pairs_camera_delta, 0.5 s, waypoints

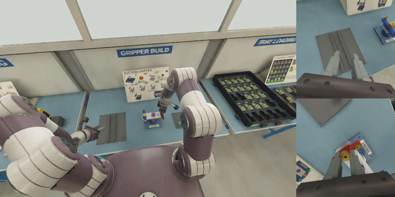R 113 105 873, 0 59 81, -30 77 -56, 23. L -312 193 722, 22 -4 97, 94 28 -20, 32. Base. Camera 892, 0 -60 -80

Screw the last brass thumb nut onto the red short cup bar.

R: position x=+0 y=+0 z=+0 rotation rx=-0.3 ry=+37.2 rz=+51.2 grip=-23 | L: position x=+0 y=+0 z=+0 | base forward=+0 left=+0 turn_left=+0.0
